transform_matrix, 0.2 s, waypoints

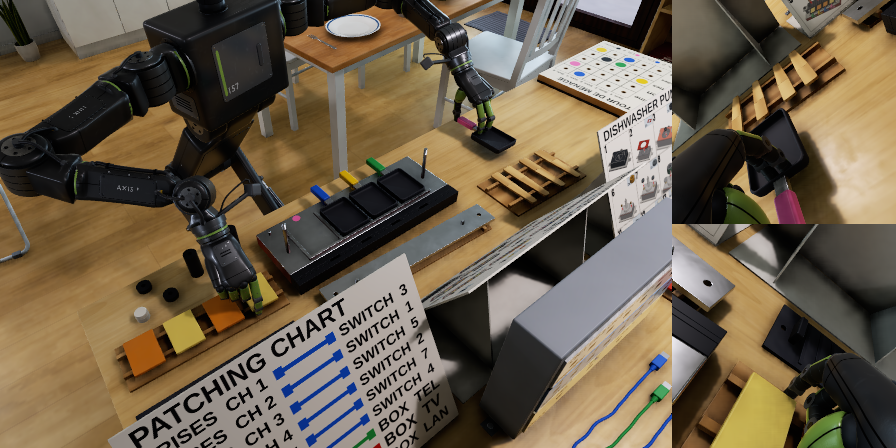R 469 -374 26, 0 0 -100, 96 -28 0, 50, tips 16 2 125, 16 90 126, 6 45 63, -10 43 56, -22 42 51. L 531 377 44, 7 -2 -100, -97 23 -7, 71, tips 15 -3 125, 24 -88 126, 6 -89 125, -10 -41 58, -22 -41 52. Base. Camera 980 -653 767, -48 51 -71, 76 65 -5
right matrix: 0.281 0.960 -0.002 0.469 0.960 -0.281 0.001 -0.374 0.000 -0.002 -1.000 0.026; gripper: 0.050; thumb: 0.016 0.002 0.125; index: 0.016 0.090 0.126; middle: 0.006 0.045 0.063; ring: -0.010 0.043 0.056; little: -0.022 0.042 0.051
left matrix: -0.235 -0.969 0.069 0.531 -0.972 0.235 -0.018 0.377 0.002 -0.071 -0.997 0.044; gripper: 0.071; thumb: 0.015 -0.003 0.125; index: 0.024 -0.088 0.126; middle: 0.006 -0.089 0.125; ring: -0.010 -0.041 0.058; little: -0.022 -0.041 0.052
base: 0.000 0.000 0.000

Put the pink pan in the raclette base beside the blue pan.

right matrix: 0.268 0.963 -0.001 0.469 0.963 -0.268 0.002 -0.374 0.002 -0.002 -1.000 0.026; gripper: 0.034; thumb: 0.016 0.018 0.125; index: 0.016 0.075 0.126; middle: 0.006 0.044 0.063; ring: -0.011 0.043 0.055; little: -0.021 0.041 0.052
left matrix: -0.235 -0.969 0.073 0.510 -0.972 0.234 -0.015 0.296 -0.002 -0.075 -0.997 0.090; gripper: 0.057; thumb: 0.016 -0.022 0.124; index: 0.024 -0.079 0.126; middle: 0.006 -0.082 0.125; ring: -0.010 -0.042 0.056; little: -0.022 -0.042 0.051
